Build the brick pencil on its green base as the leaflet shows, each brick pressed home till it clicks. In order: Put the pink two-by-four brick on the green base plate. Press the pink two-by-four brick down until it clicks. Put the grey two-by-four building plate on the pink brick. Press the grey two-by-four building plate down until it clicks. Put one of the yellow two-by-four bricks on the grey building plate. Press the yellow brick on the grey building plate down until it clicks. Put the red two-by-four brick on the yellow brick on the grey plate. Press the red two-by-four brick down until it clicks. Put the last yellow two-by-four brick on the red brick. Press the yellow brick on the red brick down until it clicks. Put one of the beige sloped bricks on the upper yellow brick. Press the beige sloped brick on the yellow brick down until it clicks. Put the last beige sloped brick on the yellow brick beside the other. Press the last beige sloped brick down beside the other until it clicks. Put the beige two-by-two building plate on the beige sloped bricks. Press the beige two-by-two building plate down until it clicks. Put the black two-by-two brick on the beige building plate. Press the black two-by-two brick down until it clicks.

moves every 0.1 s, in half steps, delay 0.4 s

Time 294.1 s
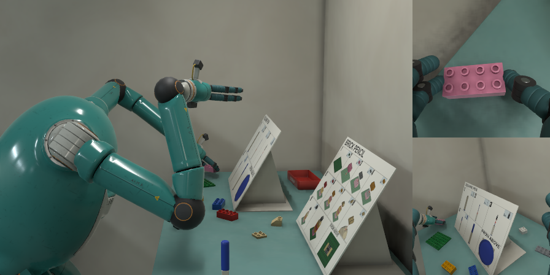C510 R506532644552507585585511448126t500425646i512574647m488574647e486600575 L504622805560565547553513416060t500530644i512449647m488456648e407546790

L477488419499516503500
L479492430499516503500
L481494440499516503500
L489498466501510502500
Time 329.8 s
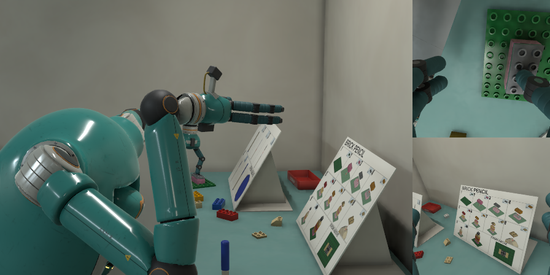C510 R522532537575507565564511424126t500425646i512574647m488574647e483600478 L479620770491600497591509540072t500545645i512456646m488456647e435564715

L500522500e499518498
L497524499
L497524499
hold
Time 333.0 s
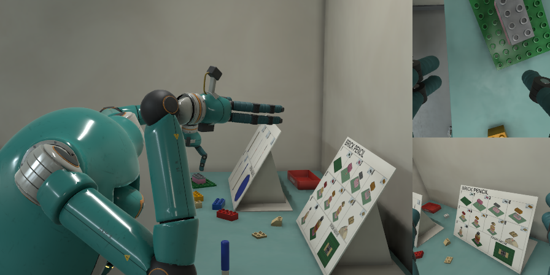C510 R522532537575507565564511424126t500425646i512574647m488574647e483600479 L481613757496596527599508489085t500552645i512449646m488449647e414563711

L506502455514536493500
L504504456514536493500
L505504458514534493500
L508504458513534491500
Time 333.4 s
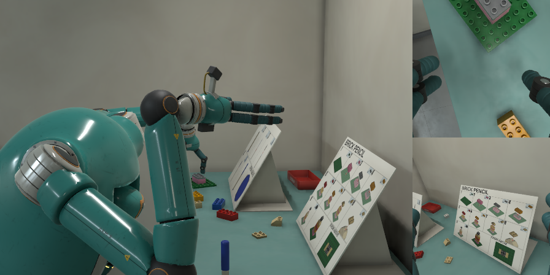C510 R522532537575507565564511424126t500425646i512574647m488574647e483600479 L483613747507592538593508465085t500552645i512449646m488449647e405564708

L508504458512534489500
L505506458512534489500
L505508461512534489500
L504506463511536488500
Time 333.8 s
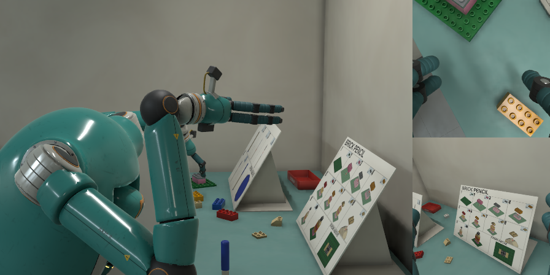C510 R522532537575507565564511424126t500425646i512574647m488574647e483600478 L485613737525586545580508440086t500552645i512449646m488449647e396567702

L504508463511536488500
L505510465510534486500
L505512468510534486500
L504512473510536486500
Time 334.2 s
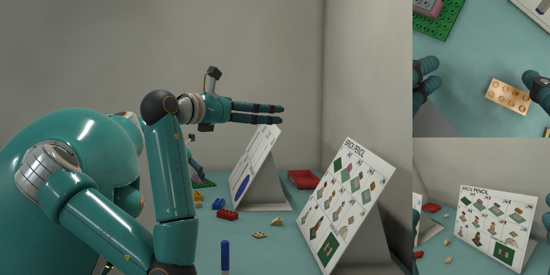C510 R522532537575507565564511424126t500425646i512574647m488574647e483600478 L487614729541579545565509424086t500552645i512449646m488449647e387571695

L503516479507536486500
L501518487505532487500
L498512494503520491500
hold
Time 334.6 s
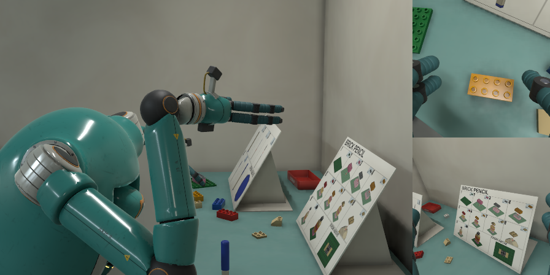C510 R522532537575507565564511424126t500425646i512574647m488574647e483600478 L488616722559571538543511411086t500552645i512449646m488449647e379574686

hold
hold
L501516509
L503534515503498501500
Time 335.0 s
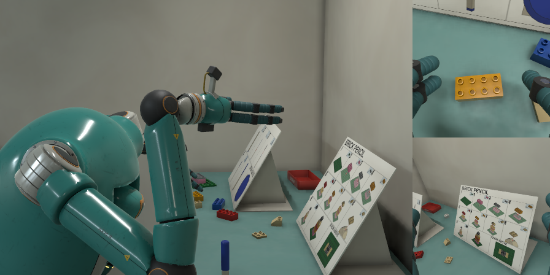C510 R522532537575507565564511424126t500425646i512574647m488574647e483600478 L488619719571564528526512404086t500552645i512449646m488449647e375572682

L503540512
L501536504
L500528500
L500520500
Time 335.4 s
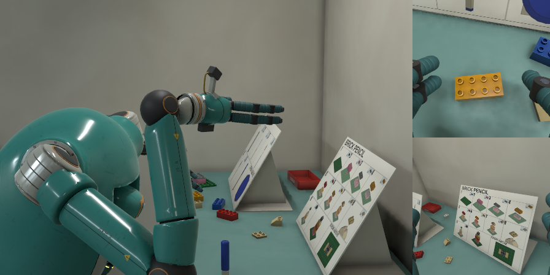C510 R522532537575507565564511424126t500425646i512574647m488574647e483600478 L489623721571564528527513404086t500552645i512449646m488449647e376575682

L500510500
hold
hold
hold
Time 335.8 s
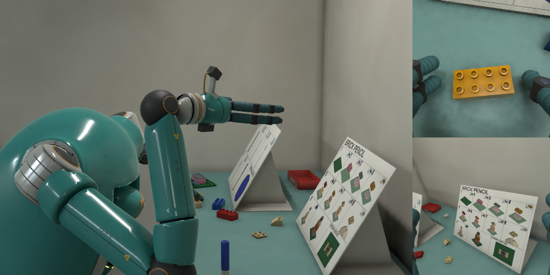C510 R522532537575507565564511424126t500425646i512574647m488574647e483600478 L489629721571564529527513405086t500552645i512449646m488449647e377580681

Lt500482500m500518500
Lm500514501
Lm500518499
Lt500494500m500517498
Lt500490498m500518497
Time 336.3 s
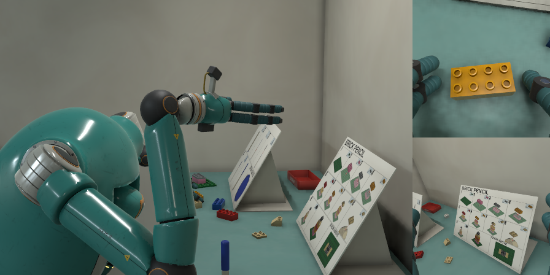C510 R522532537575507565564511424126t500425646i512574647m488574647e483600478 L489629721571564529527513405085t500551645i512449646m488450647e377581681

Lt500484497
Lt500479495
Lt500477494
Lt500476494
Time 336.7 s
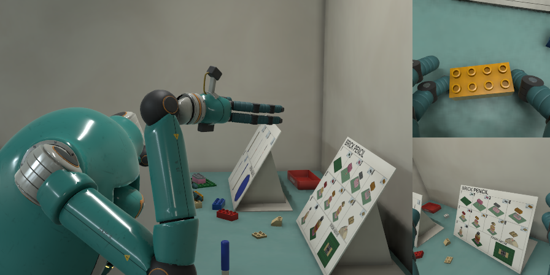C510 R522532537575507565564511424126t500425646i512574647m488574647e483600478 L489629721571564529527513405065t500539646i512449646m488464647e377581681

Lt500478495
hold
hold
L501476504
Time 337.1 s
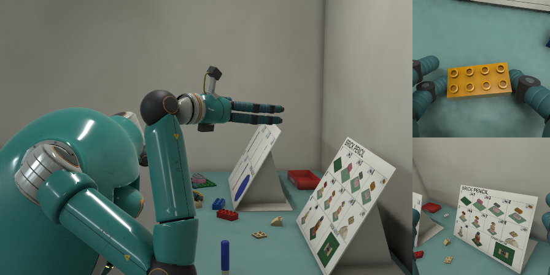C510 R522532537575507565564511424126t500425646i512574647m488574647e483600478 L489629721571564529527513405061t500533645i512449646m488459647e377581681

L502452513
L504444538500498500500e507452524
L506448563e519474528
L511456584501498502500e529486536
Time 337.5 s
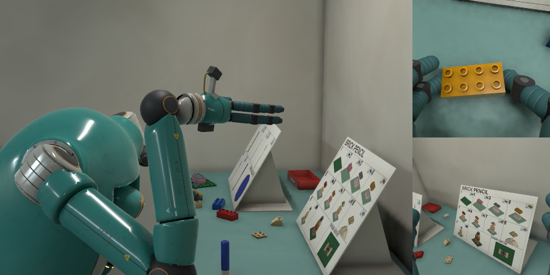C510 R522532537575507565564511424126t500425646i512574647m488574647e483600478 L489629721571564529527513405059t500529645i512449646m488455647e377579682

L512466596e535504537
L512474603503498501500e541508540
L513482605e545502542
L512488603501498502500e551504543
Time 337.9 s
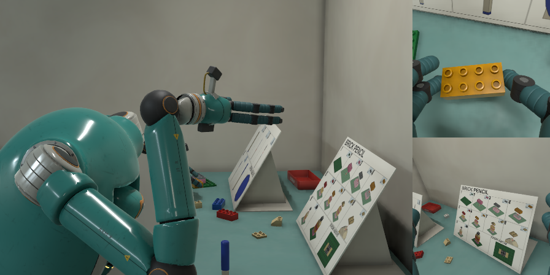C510 R522532537575507565564511424126t500425646i512574647m488574647e483600478 L490617732570565530528513405059t500529645i512449646m488455647e380572688

L510496601
L511504591503496501500
L509510578504496502500
L504524553
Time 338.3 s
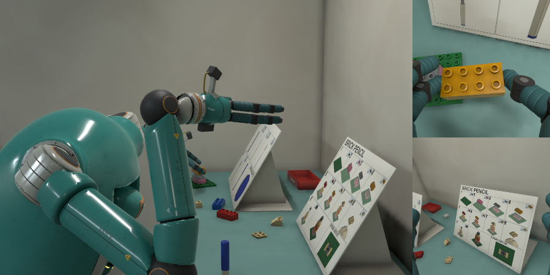C510 R522532537575507565564511424126t500425646i512574647m488574647e483600478 L493612757569565531529514405059t500529645i512449646m488455647e390573697

L503532529
L500522514
hold
hold
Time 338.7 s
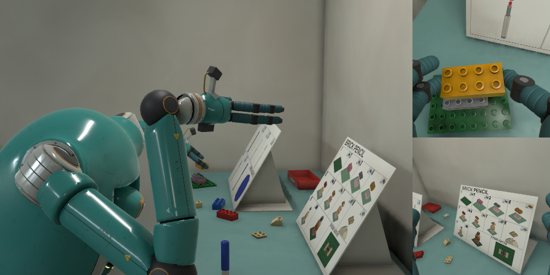C510 R522532537575507565564511424126t500425646i512574647m488574647e483600478 L495613772568566532530515406059t500529645i512449646m488455647e400576703

hold
L488506493500498500500
L481510489502496499500
L482510491
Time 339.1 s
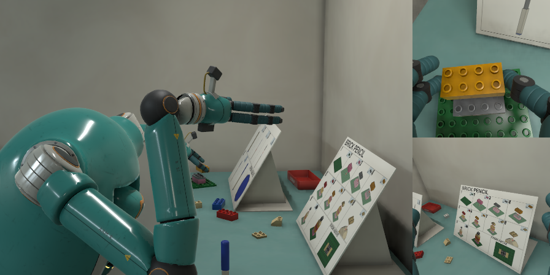C510 R522532537575507565564511424126t500425646i512574647m488574647e483600478 L495617775568566533530515406059t500529645i512449646m488455647e402578704

L489508495
L496508498
L499508498
L500510500
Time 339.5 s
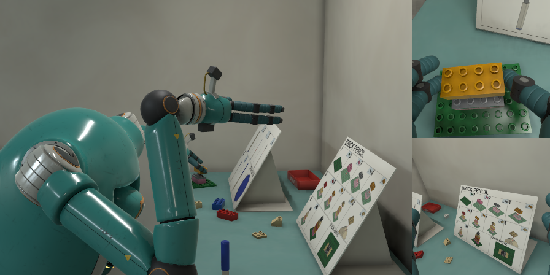C510 R522532537575507565564511424126t500425646i512574647m488574647e483600478 L492619774568565534532516407059t500529645i512449646m488455647e398579702

L500510500
L500506500
hold
hold
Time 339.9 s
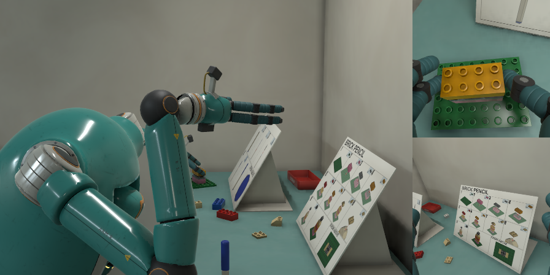C510 R522532537575507565564511424126t500425646i512574647m488574647e483600478 L491621773568565534532516407059t500529645i512449646m488455647e398580701

Lt500514500i500492500m500486499
Lt500520500m500482498
Lt500522500m500482497
Lt500509500m500488498
Lt500498500m500499500
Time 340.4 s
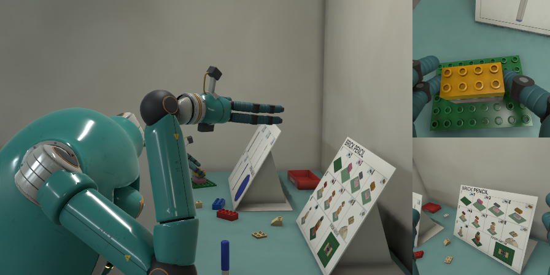C510 R522532537575507565564511424126t500425646i512574647m488574647e483600478 L491621773568565534532516407068t500533645i512445647m488450648e398580701

L500500500t500494500i500499500m500503501
Lm500505501
Lt500498501
Lt500498500
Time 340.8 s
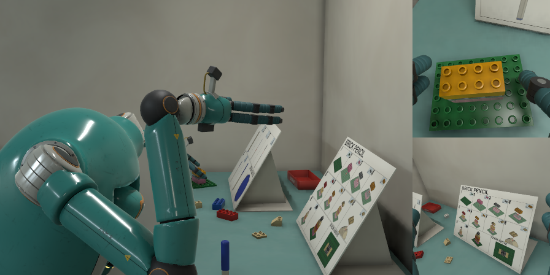C510 R522532537575507565564511424126t500425646i512574647m488574647e483600478 L491622773568565534532516407086t500543645i512441647m488438646e398580701

Lt500499500
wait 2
L500476500497498499500t500511500i500505500m500506500
L496454505493496497500
L482462531489490495500i500505500m500506500
L466486561486486493500t500502500i500501500m500501500
L466502564484486491500t500495501i500504501m500504501
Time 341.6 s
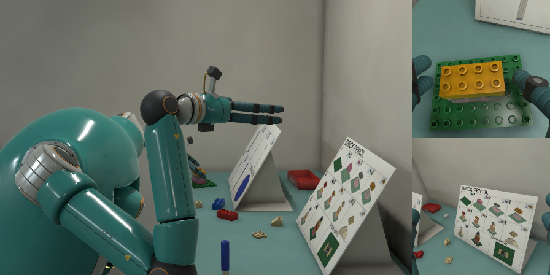C510 R522532537575507565564511424126t500425646i512574647m488574647e483600478 L491620773568565534533515407085t500544645i512442647m488442646e398579701

L473508549487486492500t500500501i500502500m500502500
L485514527492490496500t500497500i500504500m500505500
L494518509t500494500i500506500m500507500
L500526500t500503500i500501500m500499500
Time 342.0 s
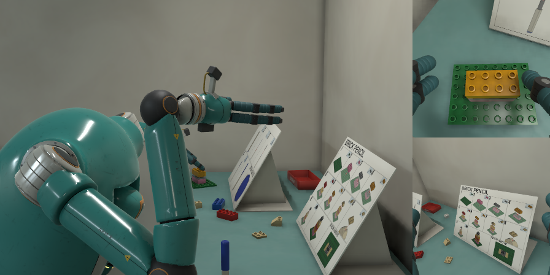C510 R522532537575507565564511424126t500425646i512574647m488574647e483600478 L486615782568565534540506409088t500551645i512446646m488446646e401578704

L498532501t500505500i500499500m500498500
L497542499t500506500m500497500
L497546499t500506500
L499544498t500506500i500499500
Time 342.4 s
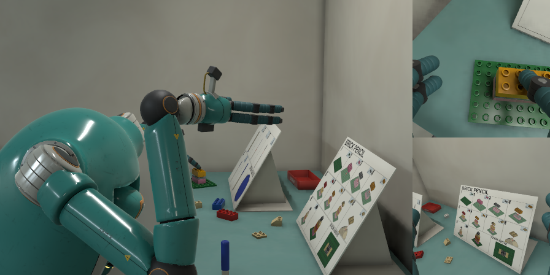C510 R522532537575507565564511424126t500425646i512574647m488574647e483600478 L484618787568564534545500411078t500547646i512451647m488452647e403581704

L500538500t500507500
L500516500
L499492498t500508501
L502488499
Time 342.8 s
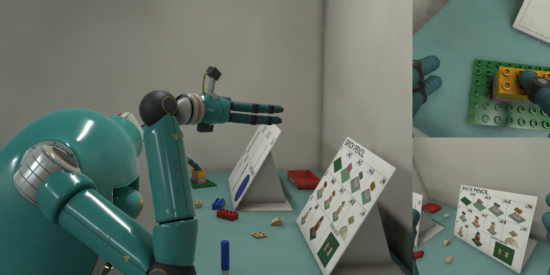C510 R522532536575507565565512424126t500425646i512574647m488574647e483600479 L484619787571562534545496411082t500549645i512450647m488450647e404583704

hold
Lt500498500
Lt500496500
L498500501t500496500
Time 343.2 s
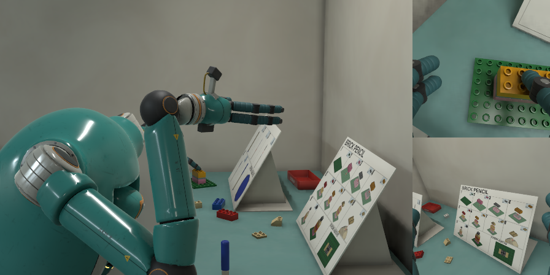C510 R522532537575507565564511424126t500425646i512574647m488574647e483600478 L483618787569565533545498411088t500555646i512449647m488450647e403580704

hold
hold
L498498501
hold
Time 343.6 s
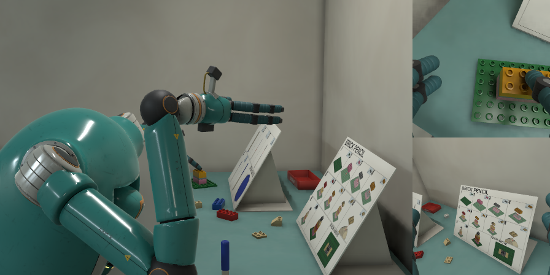C510 R522532537575507565564511424126t500425646i512574647m488574647e483600478 L484618787568565534545500411087t500554646i512449647m488450647e403580704

hold
hold
L501480494501508502500t500495500i500505500m500505500
L503462483503516501500
L509462460504524502500m500505500
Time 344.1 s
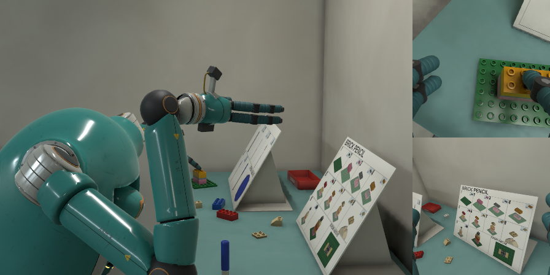C510 R522532537575507565564511424126t500425646i512574647m488574647e483600478 L483618787568565534545500411086t500553646i512449647m488450647e403580704

L517474436504532502500t500498500i500503500m500503500
L522482418504534502500t500498500e477508484
L524488407504534499500t500497500i500502500
L525490401504532499500t500499500i500502500m500502500
